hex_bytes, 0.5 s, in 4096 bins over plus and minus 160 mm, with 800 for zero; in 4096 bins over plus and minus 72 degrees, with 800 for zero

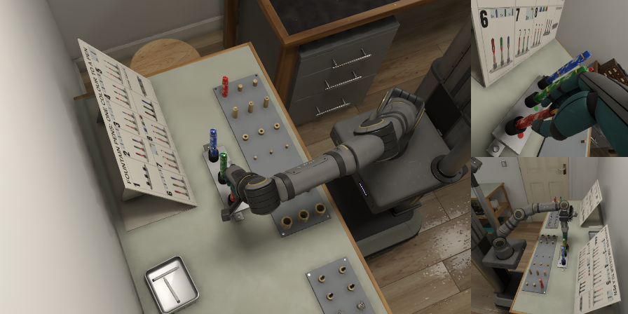R 32 1181 477, -1 100 0, -38 0 92, 21, tips 13 22 104, 17 56 105, 3 56 105. Base. Camera 2148, 3 90 43, 100 -3 0

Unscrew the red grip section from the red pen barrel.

80080080080380383ABD2800800800800800800800800800800800800
